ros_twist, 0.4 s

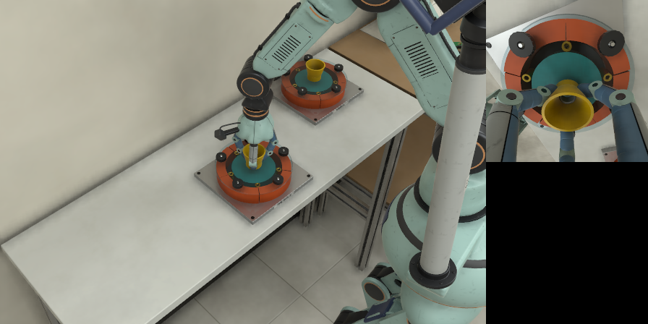R 399 137 910, 0 0 -100, 54 -84 0, 28, tips 0 -22 144, 20 11 144, -19 11 145. Base. Camera -186 945 1932, 42 -55 -72, -79 -61 1

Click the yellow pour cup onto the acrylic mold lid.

twist: {linear: {x: 0.002, y: -0.001, z: -0.008}, angular: {x: 0.00, y: 0.00, z: 0.00}}
gripper: {position: 0.013}
thumb: {thumb_x: 0.000, thumb_y: 0.000, thumb_z: 0.000}
index: {index_x: 0.000, index_y: 0.000, index_z: 0.000}
middle: {middle_x: 0.000, middle_y: 0.000, middle_z: 0.000}
cmd_vel: {linear: {x: 0.000, y: 0.000}, angular: {z: 0.000}}
